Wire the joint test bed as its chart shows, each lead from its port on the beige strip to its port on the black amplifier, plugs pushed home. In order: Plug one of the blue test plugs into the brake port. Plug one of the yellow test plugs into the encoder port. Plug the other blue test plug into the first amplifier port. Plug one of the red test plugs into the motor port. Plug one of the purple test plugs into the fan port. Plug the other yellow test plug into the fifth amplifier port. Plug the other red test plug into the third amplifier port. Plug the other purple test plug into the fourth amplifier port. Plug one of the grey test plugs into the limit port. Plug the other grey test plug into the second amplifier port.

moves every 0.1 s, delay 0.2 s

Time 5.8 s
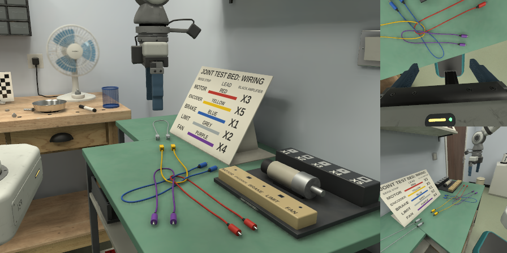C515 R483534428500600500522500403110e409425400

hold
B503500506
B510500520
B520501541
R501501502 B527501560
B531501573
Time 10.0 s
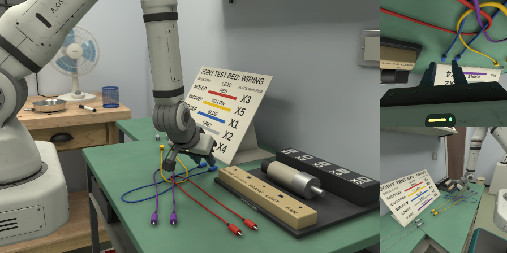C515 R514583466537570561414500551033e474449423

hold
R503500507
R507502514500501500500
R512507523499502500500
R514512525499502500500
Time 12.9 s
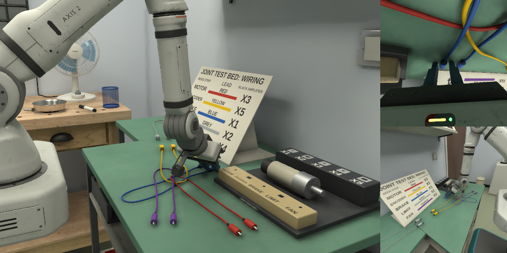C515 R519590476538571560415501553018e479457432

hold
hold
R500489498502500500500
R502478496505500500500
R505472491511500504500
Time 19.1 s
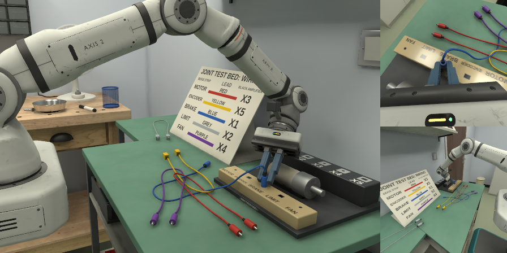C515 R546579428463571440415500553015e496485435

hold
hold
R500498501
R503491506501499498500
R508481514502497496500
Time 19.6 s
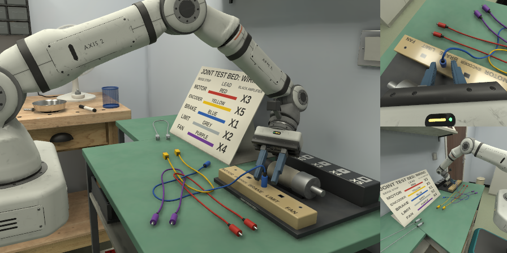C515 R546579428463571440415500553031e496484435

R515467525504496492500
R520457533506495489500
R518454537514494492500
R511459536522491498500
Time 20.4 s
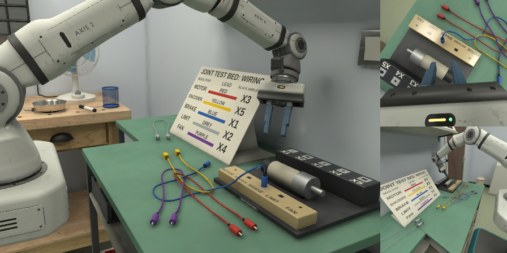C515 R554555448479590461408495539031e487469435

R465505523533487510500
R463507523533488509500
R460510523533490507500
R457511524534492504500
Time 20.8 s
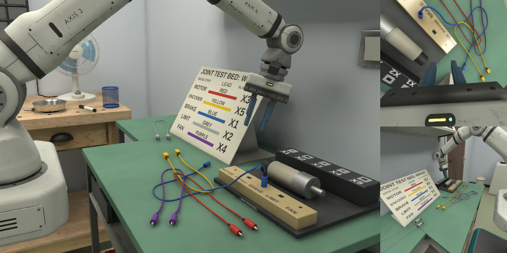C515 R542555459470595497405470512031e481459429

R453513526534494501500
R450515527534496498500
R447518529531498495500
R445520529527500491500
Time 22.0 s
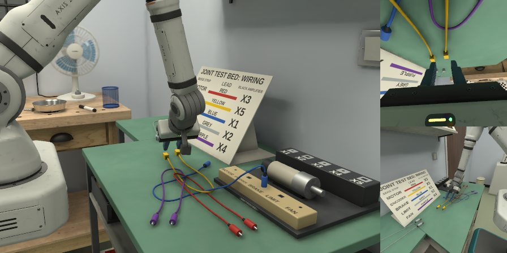C515 R488580490479571568405502469031e472451434

R500500500500500501500
hold
R499500500
R498501504500499500500
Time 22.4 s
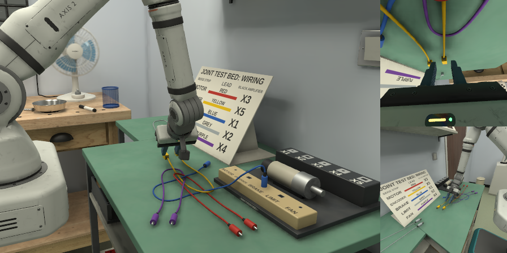C515 R487583490478571567405501468031e473453436

R496501510
R493503518500498500500
R491505524500497500500
R492510522500497500500
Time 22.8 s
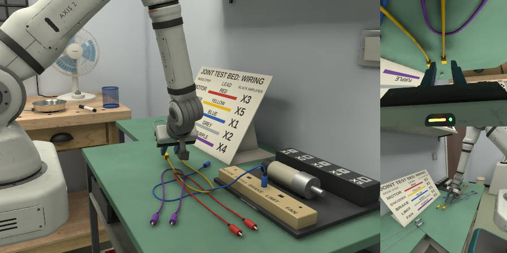C515 R486583492477571567405500467031e473454437

R494514516
R497514508
R499510503
hold
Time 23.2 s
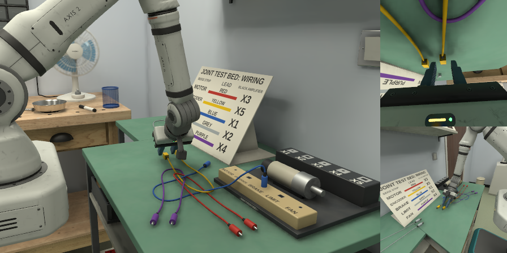C515 R483587501475571566407500464031e473458444

R500501499
hold
R500500500500500500469
R500500500
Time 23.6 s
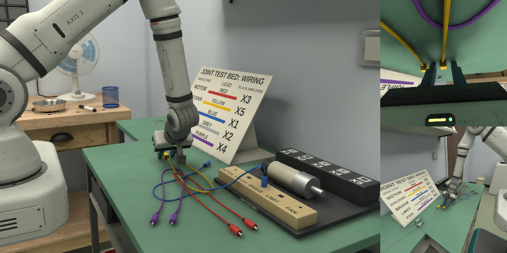C515 R483590501475571566407500464031e474460445

hold
hold
hold
hold
hold
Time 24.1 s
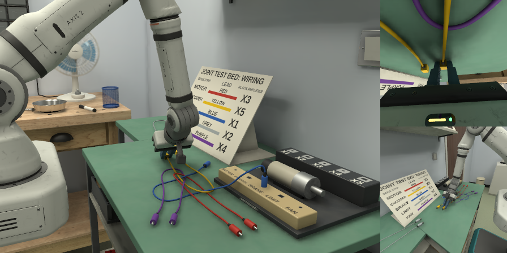C515 R483590501475571566407500464014e474460445

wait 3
R501488498501500499500
R505477494501499498500
R514470484498498500500
R523470475493496502500
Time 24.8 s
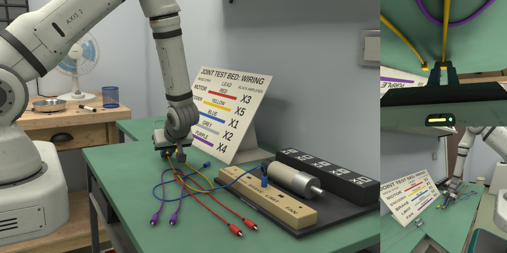C515 R483587501476570567407502464013e474459445

R528475470488493503500
R529482468485492501500
R529487468481492499500
R530488467478492497500
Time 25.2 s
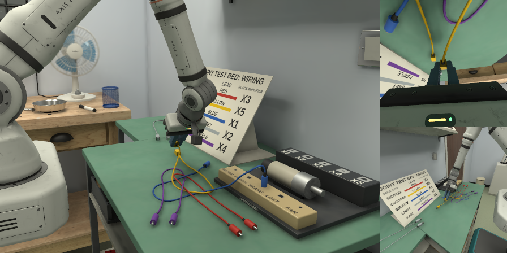C515 R492576491470577557409495458013e470451435

R530489467475493494500
R531491467473494491500
R531491467471495488500
R530492467470496486500
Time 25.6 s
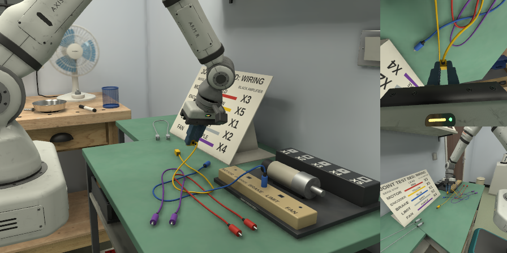C515 R504571477470591528413486452013e468448432

R530492468471497484500
R530493468472497482500
R530494468472498481500
R530495469473498479500
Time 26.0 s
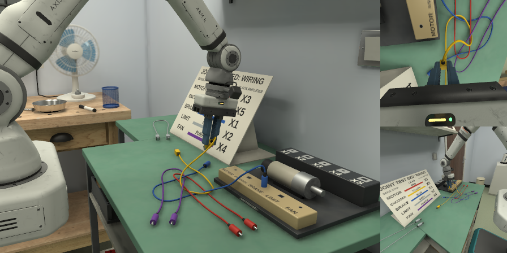C515 R517568464488599488413484454013e466447434

R530497469475497477500
R530499468477496477500
R531505468480496479500
R529512471483497483500
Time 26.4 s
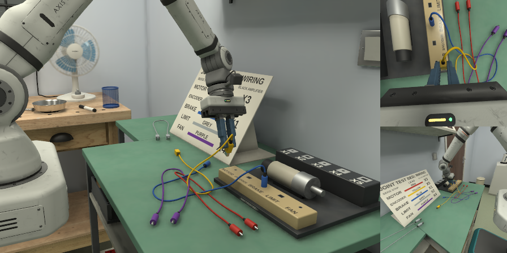C515 R529566451517587454411494455013e465448439

R520517480489498490500
R509518490494499496500
R502512496
hold
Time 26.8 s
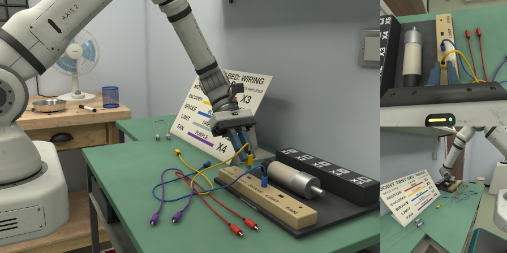C515 R539571440534572439412501453013e471455443

hold
hold
R499501500500500501500
R499503500500500502500
R500504499
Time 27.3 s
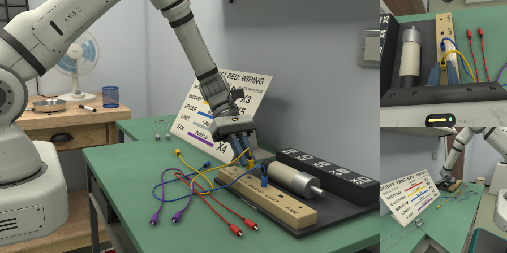C515 R539573440534571438412501453013e473457444

R500505499
R500506500
R499506500
R500505500
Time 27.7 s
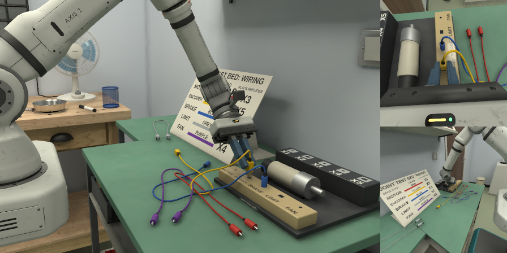C515 R539575440533571438412500453013e473458444

R499505500
R499506500
R499508500
R499508500
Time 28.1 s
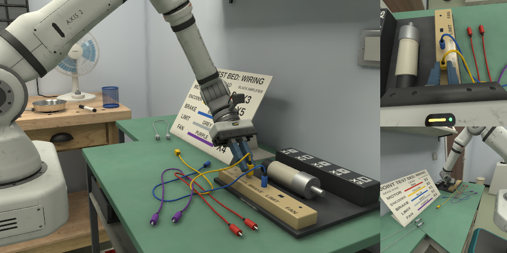C515 R539577440533571438412500453013e474460445

R499509500500500501500
R499511500
R499512500
R499509500
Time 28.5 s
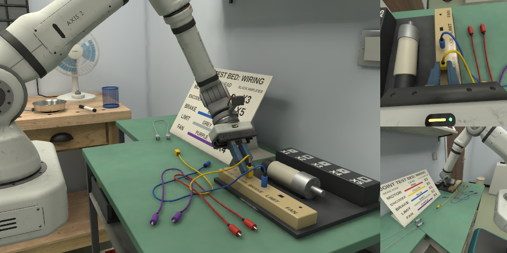C515 R539578440534570437412500453013e475461446

hold
R500501501501500501500
hold
hold
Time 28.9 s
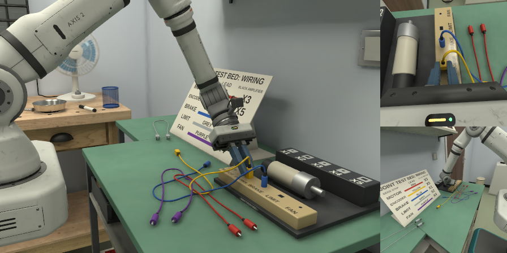C515 R539579440534570437412500452013e476462446

hold
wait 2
R498500502501500501500
R498499502501500501518
hold
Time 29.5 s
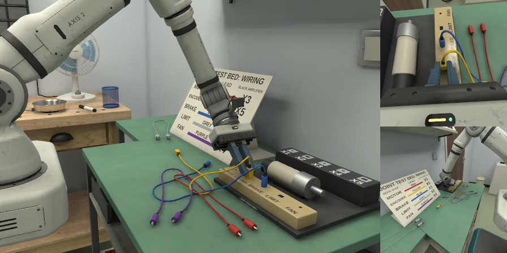C515 R539579440533570437412499453013e475461446

hold
hold
R500499500501500500500
R496491506501498499500
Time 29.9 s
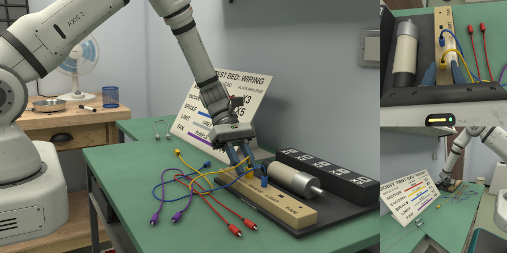C515 R538579440533571438412499452031e475461446

R492481514502496498500
R486467526503494497500
R482458533504493497500
R483460530509499502500
